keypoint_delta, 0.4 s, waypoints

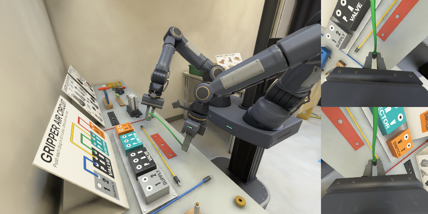R -80 386 691, -30 95 -11, -95 -30 1, 12. L 84 382 449, -28 96 -7, 47 20 86, 12. Base. Camera 468, -2 42 91, 100 4 0

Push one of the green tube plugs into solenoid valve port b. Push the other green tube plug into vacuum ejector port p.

R504492479454474453480481468 L478495495426469498448474516 B500500500
